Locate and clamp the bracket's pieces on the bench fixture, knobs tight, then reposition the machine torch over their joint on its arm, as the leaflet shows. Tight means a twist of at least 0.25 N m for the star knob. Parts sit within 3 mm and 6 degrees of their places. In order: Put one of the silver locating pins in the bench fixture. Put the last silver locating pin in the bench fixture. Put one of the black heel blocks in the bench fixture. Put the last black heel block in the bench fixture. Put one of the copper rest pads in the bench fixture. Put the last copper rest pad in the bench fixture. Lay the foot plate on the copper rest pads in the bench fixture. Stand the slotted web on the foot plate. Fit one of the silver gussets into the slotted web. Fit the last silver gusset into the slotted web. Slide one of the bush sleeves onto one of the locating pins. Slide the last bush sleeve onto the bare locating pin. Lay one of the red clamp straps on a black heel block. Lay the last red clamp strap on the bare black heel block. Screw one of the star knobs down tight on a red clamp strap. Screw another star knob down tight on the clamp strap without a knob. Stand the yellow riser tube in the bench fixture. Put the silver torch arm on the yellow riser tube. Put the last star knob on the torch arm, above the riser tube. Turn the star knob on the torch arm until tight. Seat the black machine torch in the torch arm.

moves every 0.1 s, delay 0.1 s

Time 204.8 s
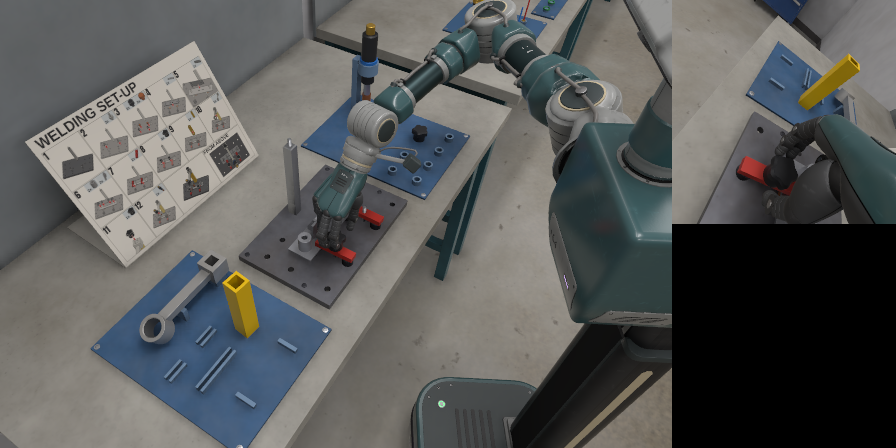C549 R502696415499600499439498421045t517522624i526582626m507582627r490540566l479539560e576630487

R480502473i498488499m500497499
R497500465i499496500m500501500
R513498472i500501500
R523499479m500502501
R529499485t513508501
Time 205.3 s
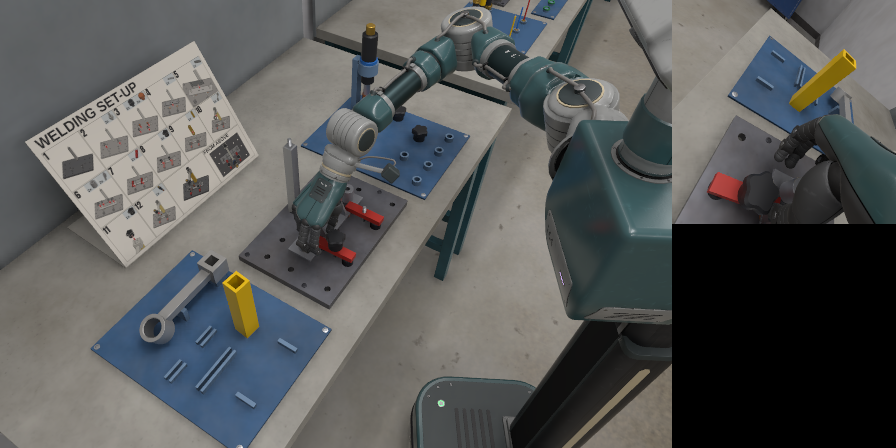C549 R495697410499600500437500422043t503514623i523571625m506572625r490540566l479539560e567632485

R535499499t518514501
R530500515t519520500
R508502528t506508499
R486502529t499499500
R472501527t495496501m499494499
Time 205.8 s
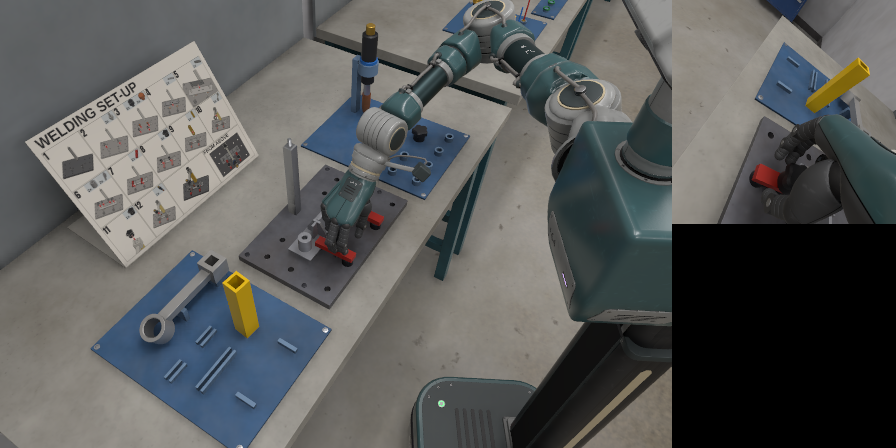C549 R507697412499600499438499421036t520525624i524573625m507579626r490540566l479539560e577629488

R470502519m497486498
R473502497i497489499m499487497
R481501474i498488499m500497499e469508491
R497497466i500496500m500501500e478504493
R513497473i500500501m500503501e494501498
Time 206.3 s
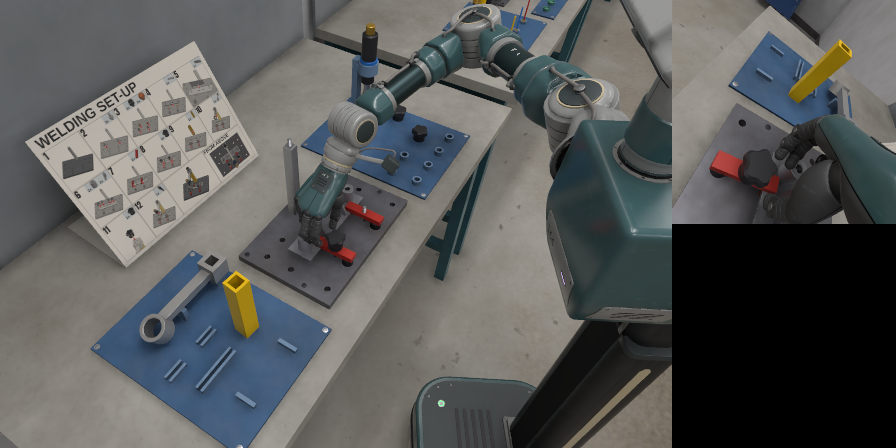C549 R494698414500600499438499422036t515521625i523572625m506570624r490540566l479539560e569632485

R524497478i500502501e504501501
R530497483t512507500i500502500e510499503
R536496498t518514501e527492509
R530496516t516519499e536488510
R509500529t504506499e529489508
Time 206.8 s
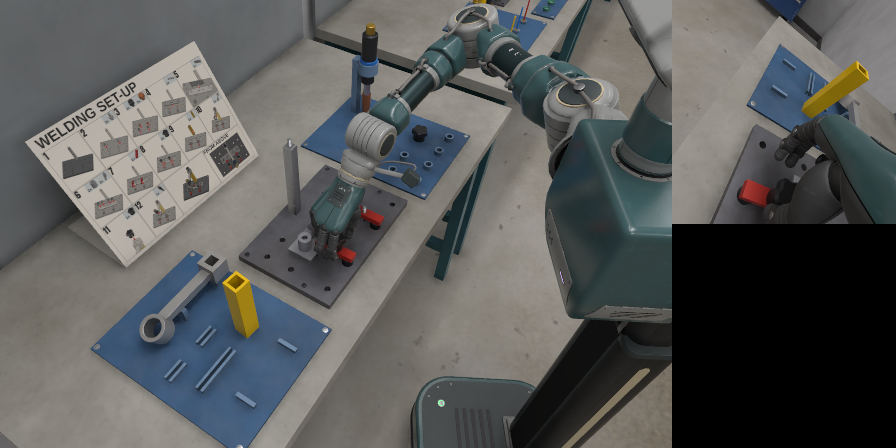C549 R504697407499600500438500422041t514517625i523573625m506573625r490540566l479539560e571631486

R487501530t498499500
R472502527t496496501m499494499
R470503524m497485498
R481504517i497491499m498484497
R495503507i498487499m499495499
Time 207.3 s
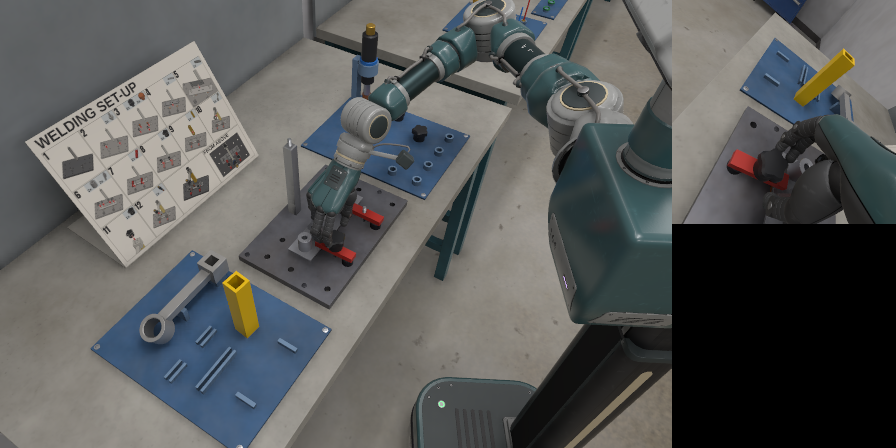C549 R499696418499600499438499421043t516521624i526583626m507575626r490540566l479539560e576629487

Ri499490499m500501500
Ri500492500
hold
R499500492i500493499
R491500477
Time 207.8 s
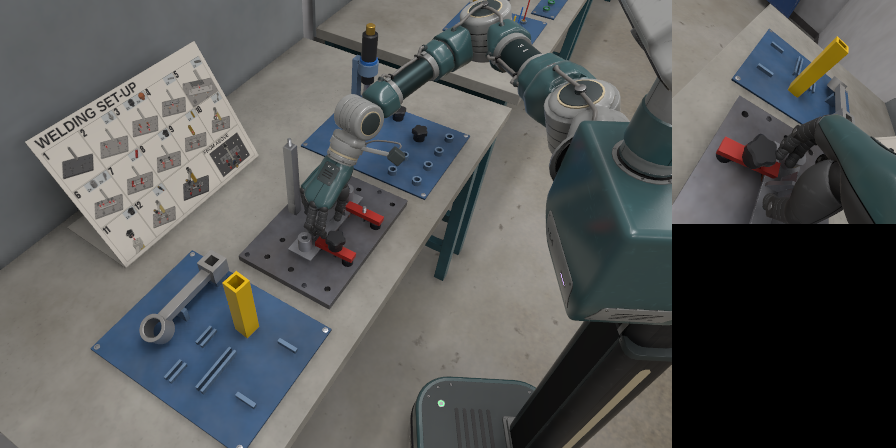C549 R497697421500600500437500422037t515521625i523573626m506572625r490540566l479539560e575629487

R489500466
R499500467i501500500
R513500475i501504501
R523500479t506507500i501505501
R529500485t513510500
